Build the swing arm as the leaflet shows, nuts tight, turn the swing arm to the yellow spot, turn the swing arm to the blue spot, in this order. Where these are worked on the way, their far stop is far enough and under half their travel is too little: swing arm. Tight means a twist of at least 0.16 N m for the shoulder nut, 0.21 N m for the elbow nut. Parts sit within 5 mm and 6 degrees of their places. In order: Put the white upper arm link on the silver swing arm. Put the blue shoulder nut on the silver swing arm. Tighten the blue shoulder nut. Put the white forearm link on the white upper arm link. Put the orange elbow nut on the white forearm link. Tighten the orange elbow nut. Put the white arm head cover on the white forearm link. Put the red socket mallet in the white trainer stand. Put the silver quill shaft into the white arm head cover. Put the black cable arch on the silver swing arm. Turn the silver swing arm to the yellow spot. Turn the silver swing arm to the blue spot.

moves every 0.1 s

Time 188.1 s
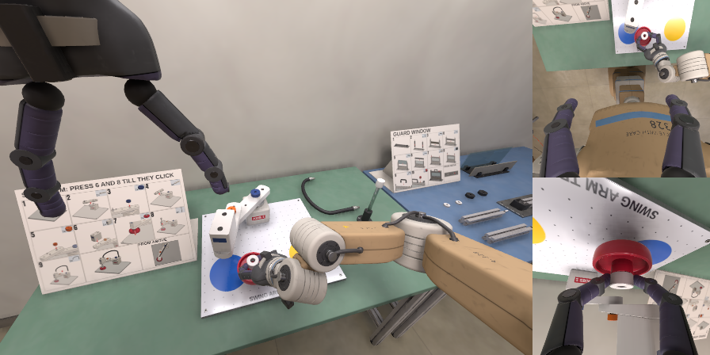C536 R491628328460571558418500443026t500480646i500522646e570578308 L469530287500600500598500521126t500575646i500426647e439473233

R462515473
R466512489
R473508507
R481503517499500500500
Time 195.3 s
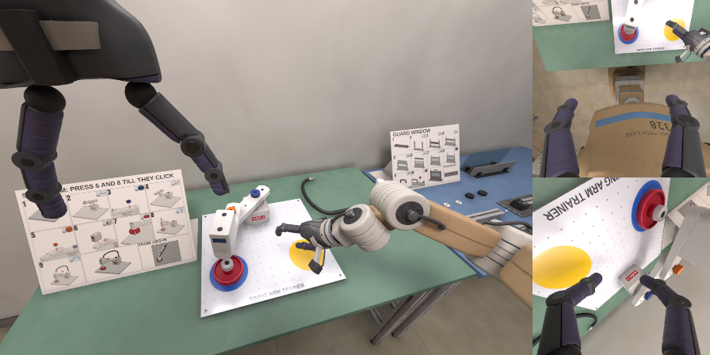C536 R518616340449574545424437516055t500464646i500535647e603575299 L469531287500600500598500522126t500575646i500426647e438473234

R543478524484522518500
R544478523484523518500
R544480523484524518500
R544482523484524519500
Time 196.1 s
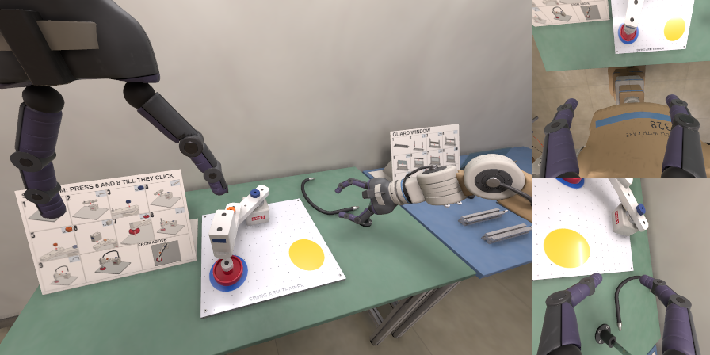C536 R557600361443565551501439579055t500464646i500535647e626561281 L469531287500600500598500522126t500575646i500426647e438473234

R547483517487525520500
R549483515488525520500
R548484513489524519500
R548485512489523519500
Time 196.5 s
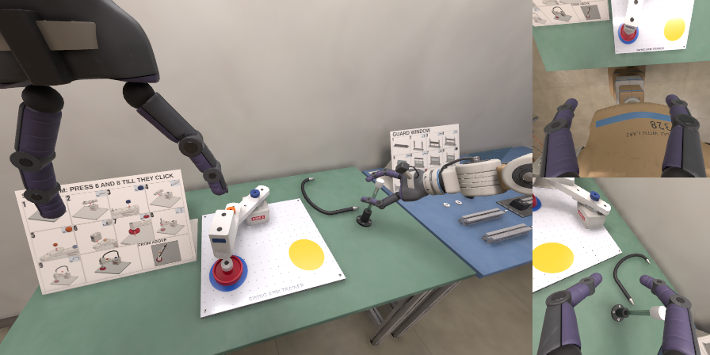C536 R579593368446558560546461580055t500464646i500535647e632555274 L469531287500600500598500522126t500575646i500426647e438473234

R548486512489523520500
R544488511491521519500
R538490510492519517500e504489494
R531492509494516515500
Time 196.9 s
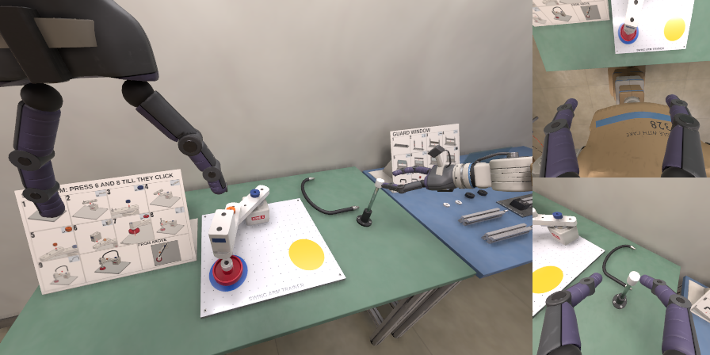C536 R597588373449553568575489565055t500464646i500535647e635548269 L469530287500600500598500522126t500575646i500426647e438473234

R522496508495513512500
R512502507497509508500
R504502505499505504500
R500501501
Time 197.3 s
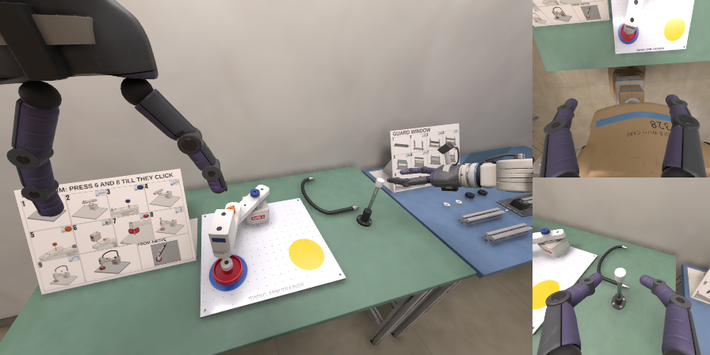C536 R602589377451550572583500556055t500464646i500535647e634549270 L469530287500600500598500522126t500575646i500426647e438473233

R499499499
R499498498500500500500
hold
Rt500501500i500499500
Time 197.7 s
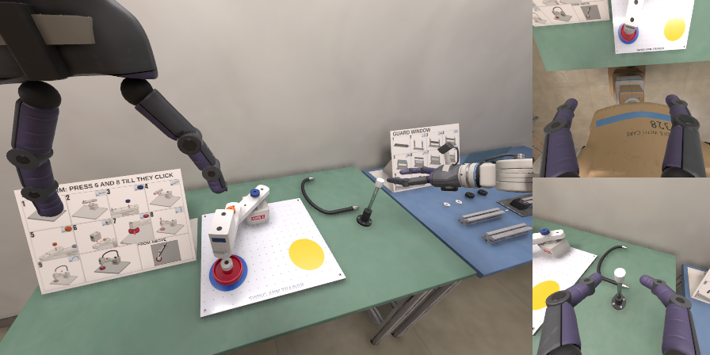C536 R602589377451550572583500556055t500464646i500535647e634550270 L469530287500600500598500522126t500575646i500426647e438473233

R497504501t500503500i500496500
R494512505t500509499i500488498
R491517509t500505499i500494499
R489518510t500499500i500501500
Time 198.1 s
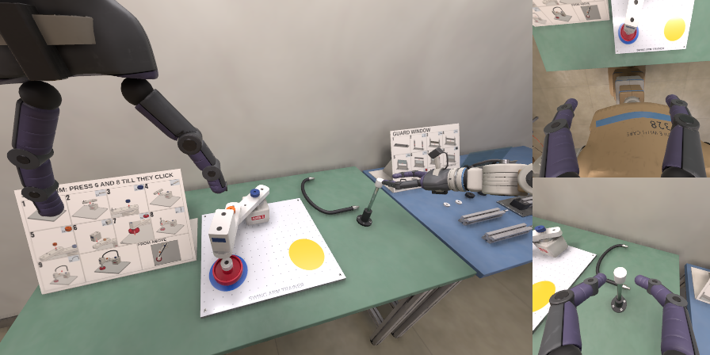C536 R600595380451550571583500556041t500470645i500528645e632554273 L469530287500600500598500522126t500575646i500426647e438473233

R489516509
R491513507t500497501
R494509506
R495507504
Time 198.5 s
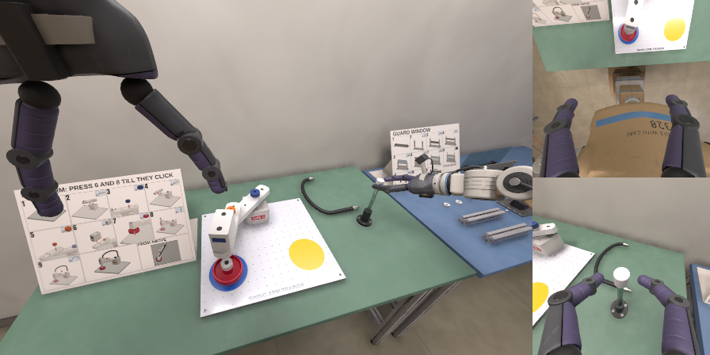C536 R597601384451550571583500556049t500466646i500532646e629560277 L469530287500600500598500522126t500575646i500426647e438473233

R496503502
hold
R499499498
hold
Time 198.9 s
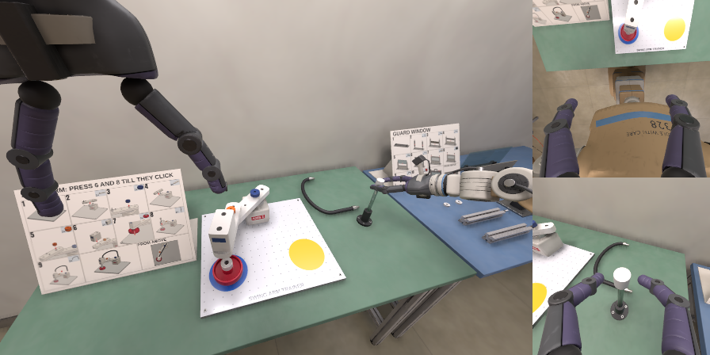C536 R596602384451550572583500556049t500466646i500532646e628561278 L469530287500600500598500522126t500575646i500426647e438473233

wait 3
R498497498
hold
hold
Rt500502500i500499501
R500497499t500505500i500496501
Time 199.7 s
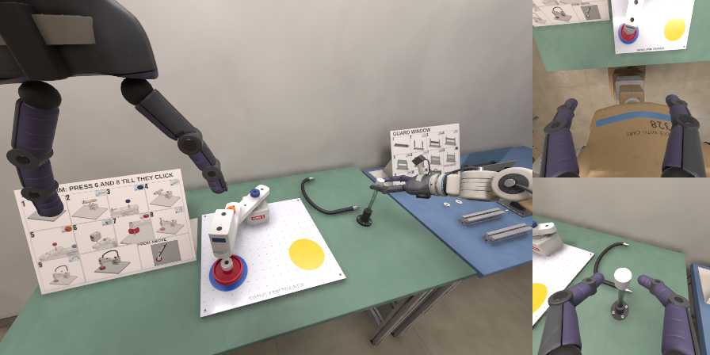C536 R596602384451550572583500556049t500467646i500532646e628561278 L469530287500600500598500522126t500575646i500426647e438473233

Rt500505500i500495500
Rt500506500i500494500
Rt500506500i500494500
Rt500506500i500495500
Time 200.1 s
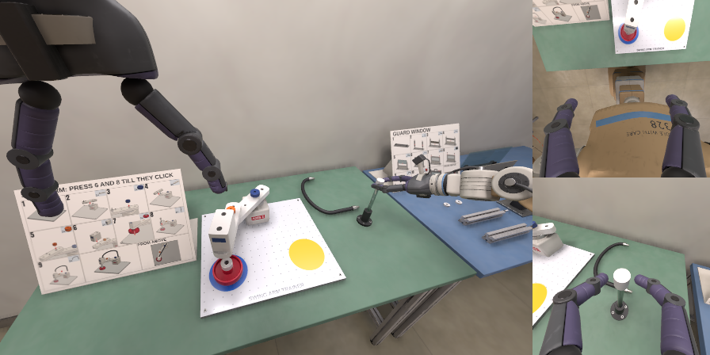C536 R596602384451550572583500556036t500474646i500526647e628561278 L469530287500600500598500522126t500575646i500426647e438473233

Rt500506500i500494500
Rt500506500i500494500
Rt500506500i500494500
Rt500506500i500494500
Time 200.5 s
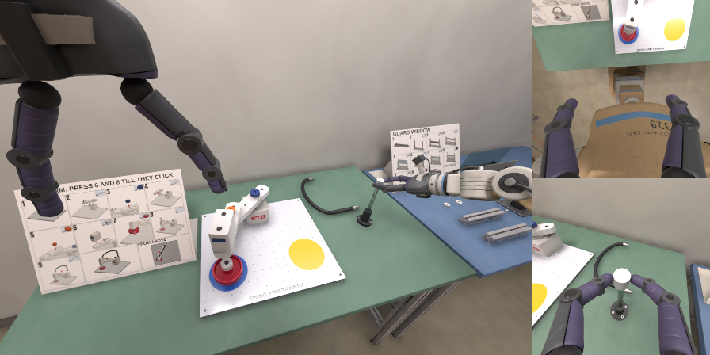C536 R596602384451550572583500556023t500481646i500520647e628561278 L469530287500600500598500522126t500575646i500426647e438473233

Rt500506500i500497500
Rt500506497i500490496
Rt500512494i500480491
Rt500517492i500472487
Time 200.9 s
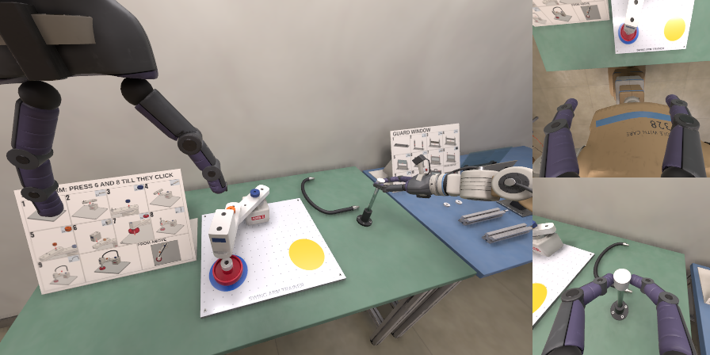C536 R596602384451550572583500556018t500483646i500518646e628561278 L469530287500600500598500522126t500575646i500426647e438473233

Ri500474488
R500496498i500475489 L498500498
R499490499 L495504500500498500500
R499481499 L490510502500496500500
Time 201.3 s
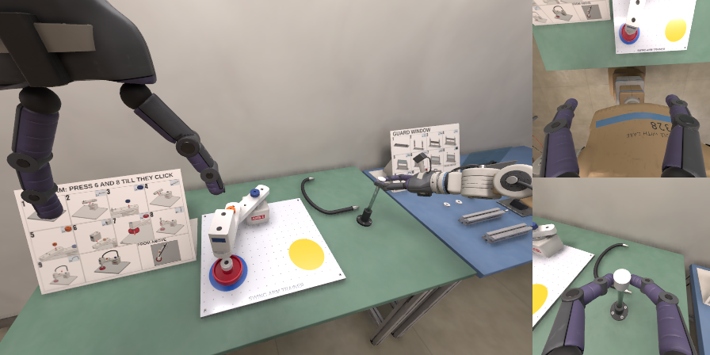C536 R596599385451550572583500556017t500484646i500518646e628561278 L467532288499600500597501524126t500575646i500426647e437473234

R499472500 L484517506500494500500
R498464501500501500500 L479523508500492500500
R495456500500506500500 L475528511501490500500
R492455498500511499500 L473531513501489500500
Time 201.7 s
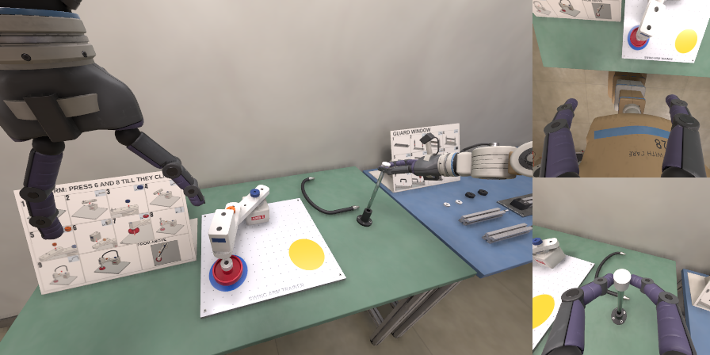C536 R595584385456550574586500551017t500484646i500518646e629556279 L458543292500600500593500536126t500575646i500426647e426475241

R483467497500514499500 L475528511500490500500
R472481500500515500500e491512510 L478524508500492501500
R468490501500515500500e473539524 L480521507501493501500
R464496503500514500500e453557535 L477525509501492500500
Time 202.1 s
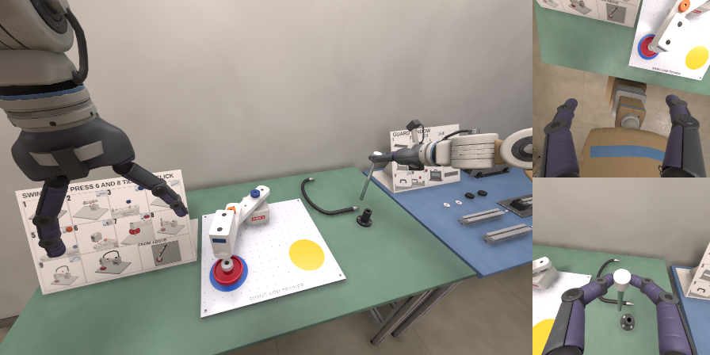C536 R585577386474550582595500531017t500484646i500518646e625563283 L449555297499600500588501547126t500575646i500426647e417480248

R458503505500513500500e436556539 L472531511501491500500
R451505508500510499500e435541535 L468535513500489500500
R448507509500508499500e443526526 L467536513500488500500
R449509511500506499500e449521517 L467536511501488501500
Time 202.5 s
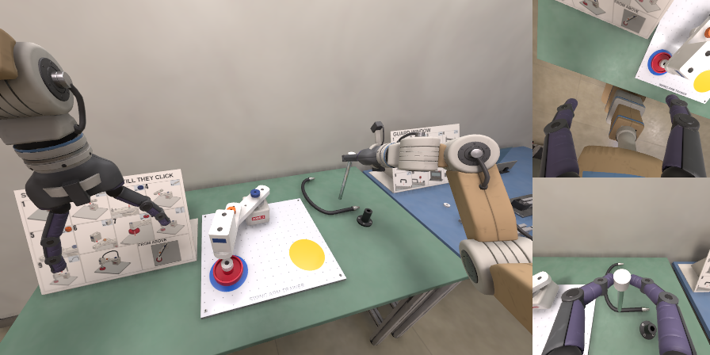C536 R568579390484550585598499518017t500484646i500518646e601580296 L438568302499600499580501560126t500575646i500426647e408487254

R452509513500504500500e453519510 L468535510501488501500
R455509513500503500500e461515504 L469535509501487501500
R457509513e470510502 L468536509501486501500e478529516
R462507511 L468533508501485500500
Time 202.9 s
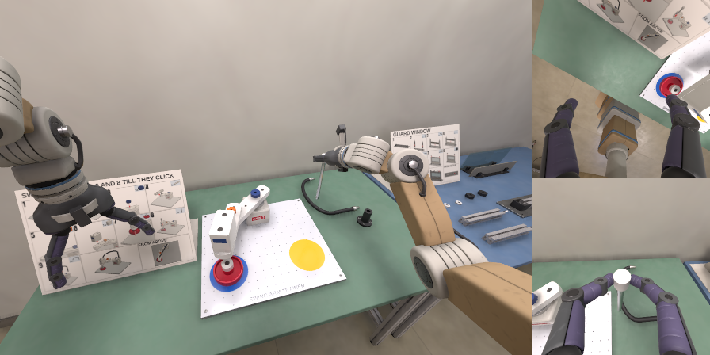C536 R549584396488551585599500514017t500484646i500517646e583587300 L424584307498600499567502574126t500575646i500426647e399497260

R466506510 L469529506501483500500
R475504508 L478514499501483501500
R482502506 L488498492500484501500e490506498
R489500503 L497489490500488501500
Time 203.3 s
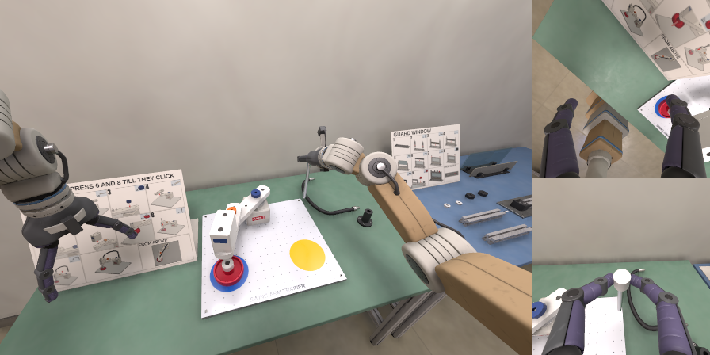C536 R537587401489551585599499513017t500484646i500517646e580585302 L414591307499600499544502590126t500575646i500426647e392503261

R496498501 L502487490500494501500
L503490493500498500500
R501499499 L502494497500499500500
hold
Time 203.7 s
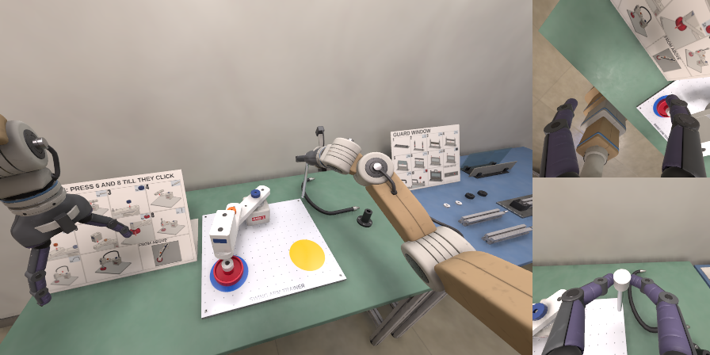C536 R536587401489551585599499514017t500484646i500517646e580584303 L415588306498600499541502591126t500575646i500426647e391502259

hold
hold
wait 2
L501498497
hold
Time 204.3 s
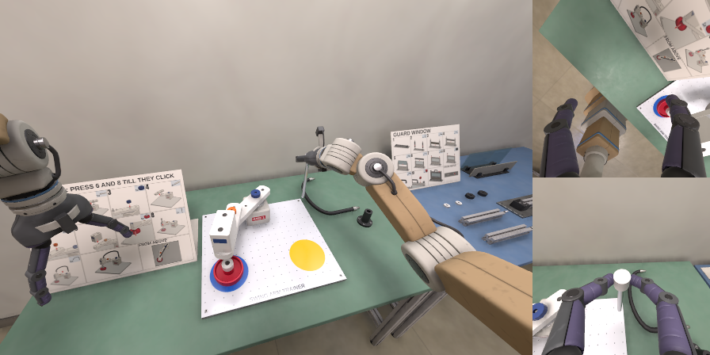C536 R536587401488551585599499514017t500484646i500517646e580584303 L415588305498600499541502591126t500575646i500426647e391502259

L500498498
hold
hold
B500500497
B498499486
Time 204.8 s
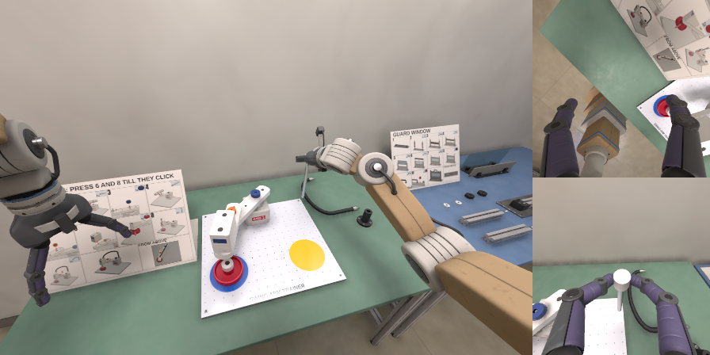C536 R536587401488551585599499514017t500484646i500517646e580584303 L415588305498600499541502591126t500575646i500426647e391502259

B495498469
B492497457
R503498498 B492497455
B494498465
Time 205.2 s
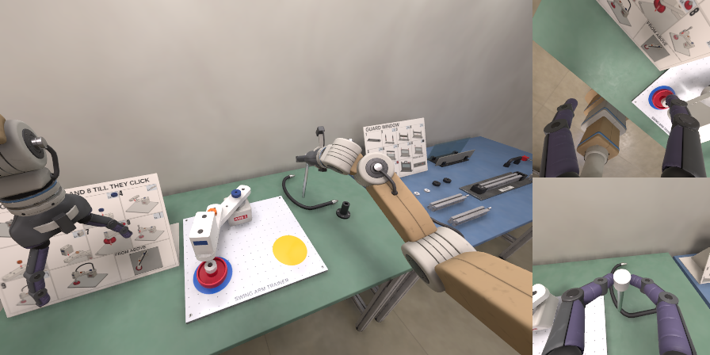C536 R536587401488551586599499514017t500484646i500517646e580584303 L415588305498600499541502591126t500575646i500426647e390502259

B497499482
hold
hold
hold
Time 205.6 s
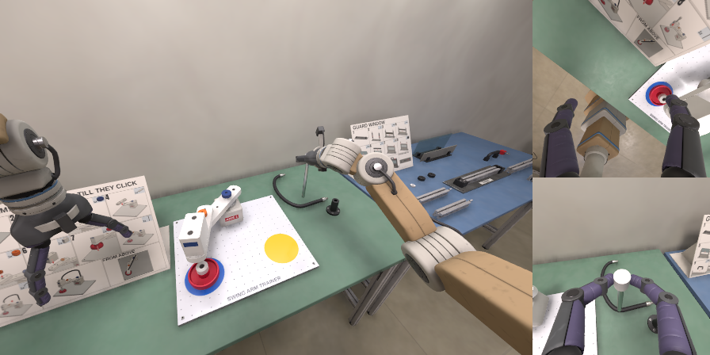C536 R536587402488551585599499514017t500484646i500517646e580584303 L415588305498600499541502591126t500575646i500426647e391502259

hold
hold
hold
hold
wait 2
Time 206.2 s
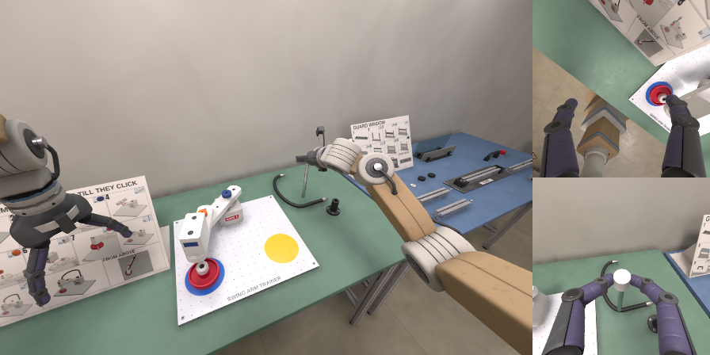C536 R536587401488551585599499514017t500484646i500517646e580584303 L415588305498600499541502591126t500575646i500426647e391502259

hold
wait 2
R500496498e496500500 L500497499
R500490498e488501496 L500491498e498500504
R500483498e482497493 L500484498e495497506
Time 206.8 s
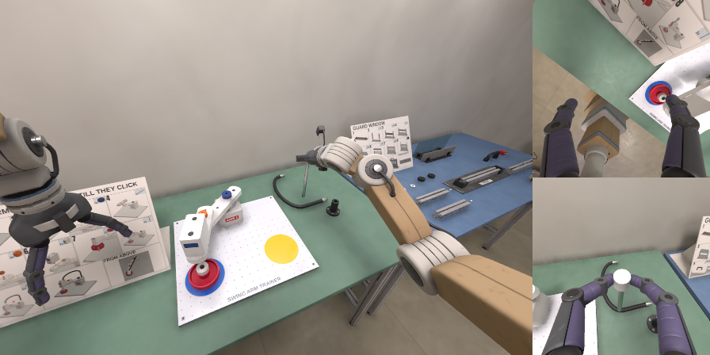C536 R536586401488551585599499514017t500484646i500517646e577587302 L415587305498600499541502591126t500575646i500426647e390503259

R500476499e481490493 L500478498e496492506
R500473499e482485496 L500473498e498489506
R500474498e485483497 L500474499e499487505
R500475498e489482498 L501476499e500486505
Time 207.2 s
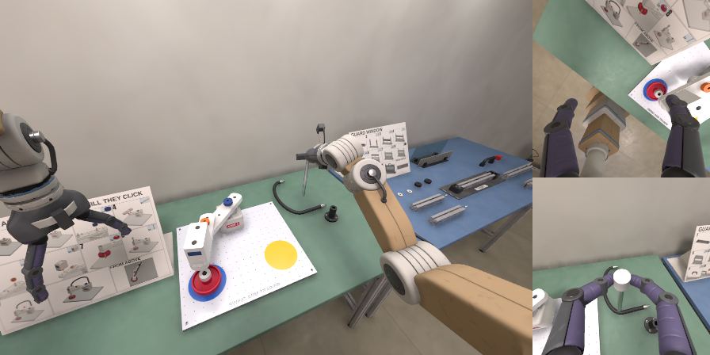C536 R536585402488551585599499514017t500484646i500517646e570591300 L415586306498600499541502591126t500575646i500426647e388508261

R500477499e491481498 L501478499e500487505
R501478499e491481498 L500478499e500486504
R500478498e491481498 L500479498e501484504
R500478498e490481498 L501479498e502482503
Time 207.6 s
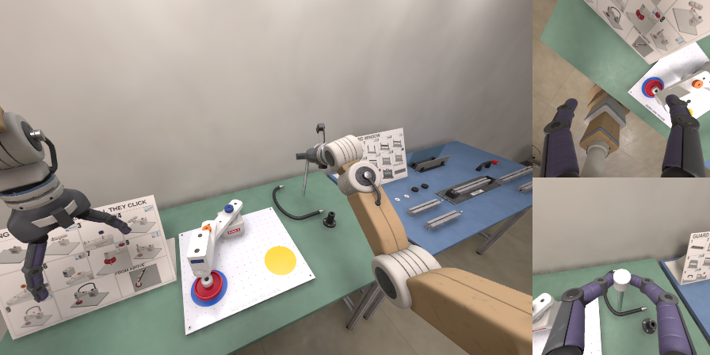C536 R536585402488551585599499514017t500484646i500517646e565593298 L415586306498600499541502591126t500575646i500426647e387510262

R500479499e489481498 L501480498e502481503
R501482499e489481497 L501482498e502482503
R501487498e489484496 L501488499e501486503
R500494498e490492497
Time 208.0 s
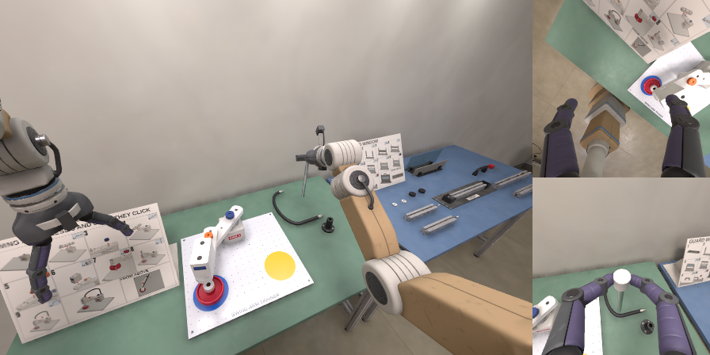C536 R536587402488551585599499514017t500484646i500517646e560594297 L415588306498600499541502591126t500575646i500426647e387510263

hold
L500498498
hold
hold
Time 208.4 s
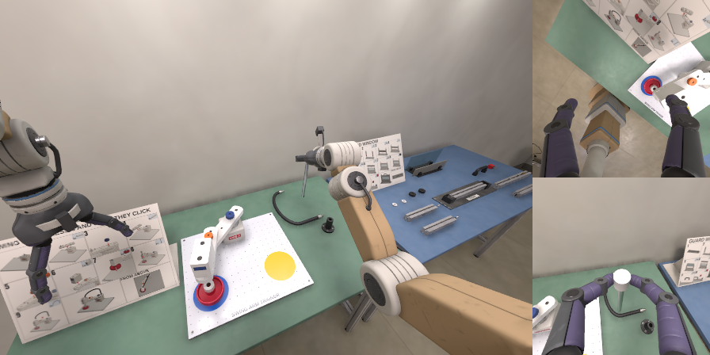C536 R536587402488551585599499514017t500484646i500517646e559593296 L415588306498600499541502591126t500575646i500426647e387510262

R495496493
R489494486500499500500
R481491479500498500500
R474489475500497500500
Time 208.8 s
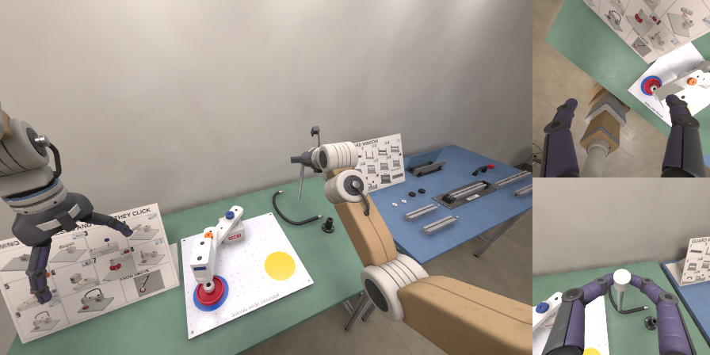C536 R530585396487550585599499516017t500484646i500517646e560594295 L415588306498600499541502591126t500575646i500426647e387510262

R469488470500495500500
R466488467500494500500
R464488465500494500500
R464488465500493500500
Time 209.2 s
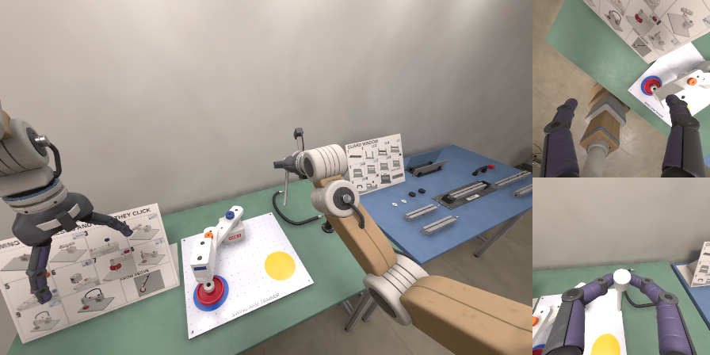C536 R516581384481550584597499523017t500484646i500517646e561595295 L415588306498600499541502591126t500575646i500426647e387510262

R464489466499493500500
R462489465499492500500
R462488465500491501500
R461487464500491501500
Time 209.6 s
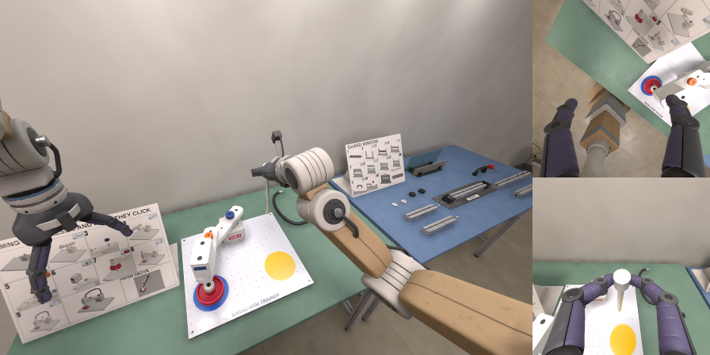C536 R498577368470550581594500535017t500484646i500517646e560593297 L415588306498600499541502591126t500575646i500426647e387510263

R460487465500491500500
R460488467499492500500
R460487465499492500500
R462488464500492500500
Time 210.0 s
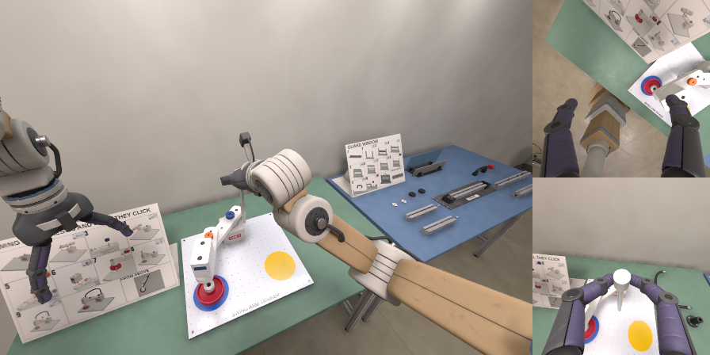C536 R482573355462551577590499544017t500484646i500517646e553588300 L415588306498600499541502591126t500575646i500426647e387510263

R463490465500492501500
R462492465500492501500
R463494467499492500500
R465495468499493500500
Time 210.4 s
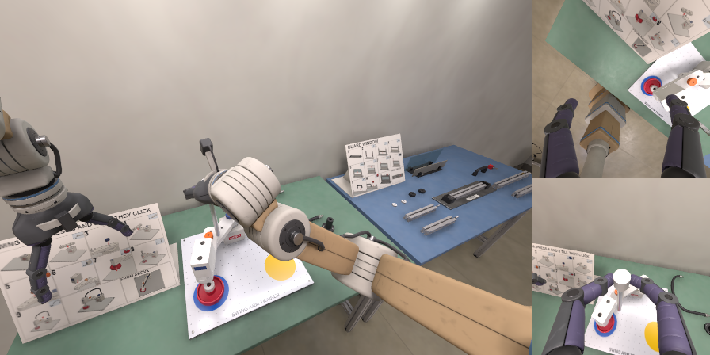C536 R463570339453551572583500555017t500484646i500517646e543584300 L415588306498600499541502591126t500575646i500426647e387510263

R468498471500494501500
R474501476500494501500
R484507483500495500500
R493513490500497500500
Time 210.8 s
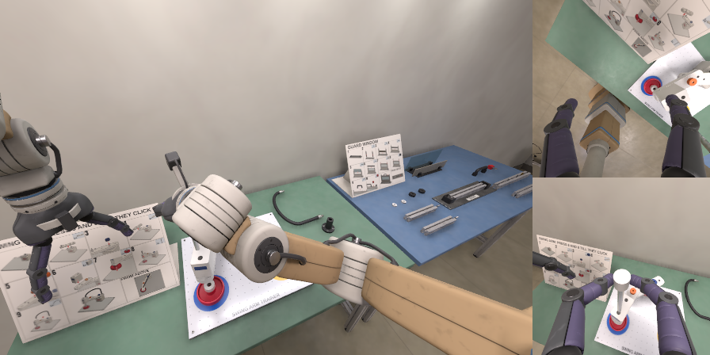C536 R453572331448551568579499561017t500484646i500517646e537583297 L415588306498600499541502591126t500575646i500426647e388510263

R499513496500498501500
R502511498
R502509499
R502506500
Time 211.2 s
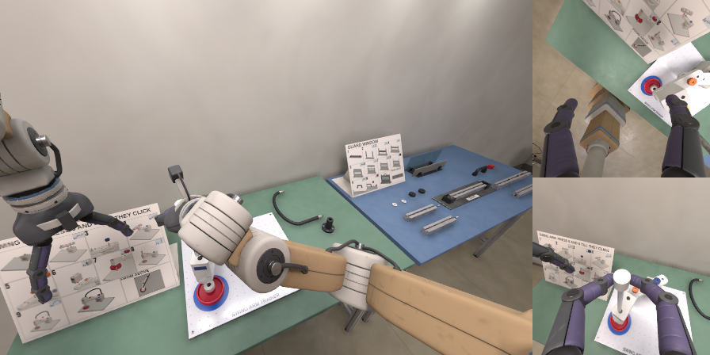C536 R453577330446551568578500562017t500484646i500517646e539586296 L415588306498600499541502591126t500575646i500426647e388510263

R502503499
hold
hold
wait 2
R501498499
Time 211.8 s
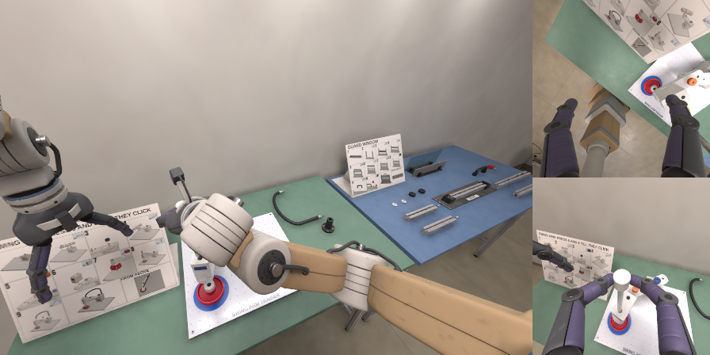C536 R453578330446551568578500562017t500484646i500517646e540586296 L415588306498600499541502591126t500575646i500426647e388510263

hold
R502499500499500499500
R502501500
R502503499
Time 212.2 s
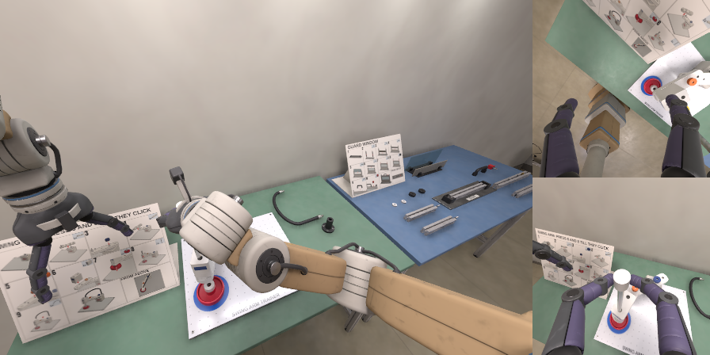C536 R453578331447552567578500562017t500484646i500517646e539587295 L415588306498600499541502591126t500575646i500426647e388510263

R503503499t500517492i500476490
R503501499
hold
hold
hold
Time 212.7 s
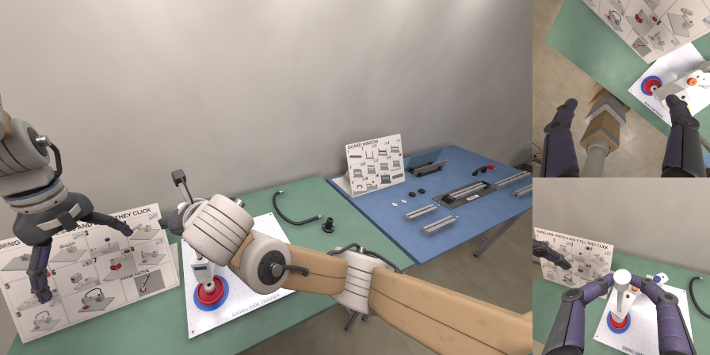C536 R453580331447552567578500562017t500484645i500518646e540587295 L415588306498600499541502591126t500575646i500426647e388510263

hold
R503499499
hold
hold
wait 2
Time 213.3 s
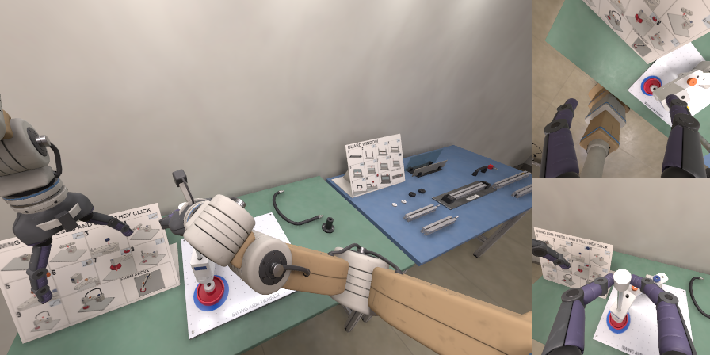C536 R454580331447552567578500562017t500484645i500518646e540587295 L415588306498600499541502591126t500575646i500426647e388510263

R501500498500500499500
R501502498
R501503498
R501504498
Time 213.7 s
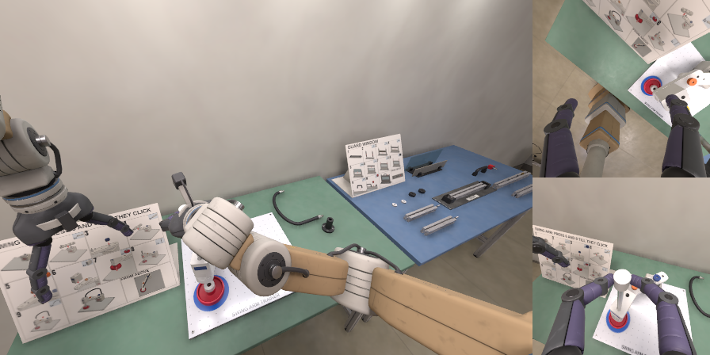C536 R454581331447552567578499562017t500484645i500518646e540587295 L415588306498600499541502591126t500575646i500426647e388510263

R501504499
R501504499
R501504499
R502503499
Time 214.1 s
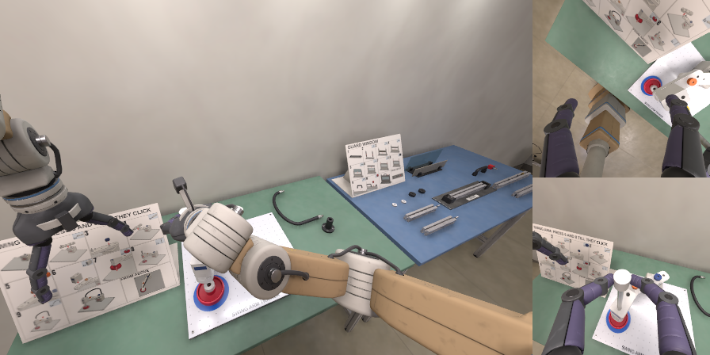C536 R453584331447552567578499562017t500484645i500518646e541588295 L415588306498600499541502591126t500575646i500426647e388510263

R502501499
hold
hold
R501506498
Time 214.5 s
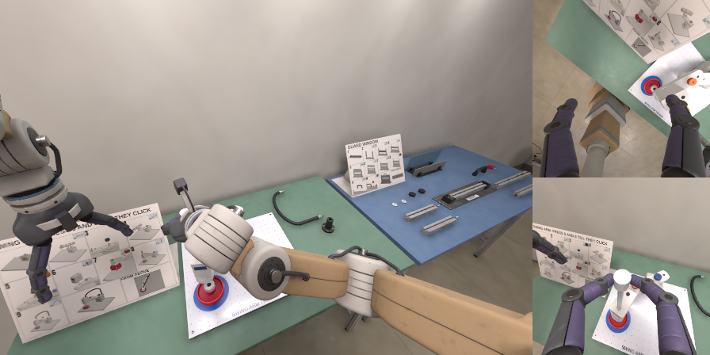C536 R453584331447552567578499562017t500484645i500518646e541588295 L415588306498600499541502591126t500575646i500426647e388510263

R501514498
R502521499
R501526499
R501530498
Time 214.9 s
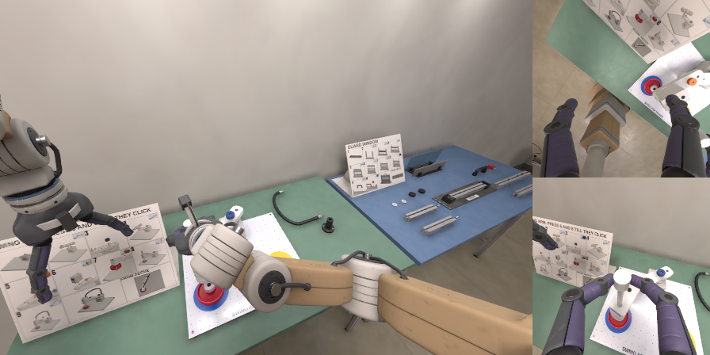C536 R453593331448552567579499562017t500484645i500518646e545591294 L415588306498600499541502591126t500575646i500426647e388510263

R501532497e511508497
R501532497
R501532498
R502527498
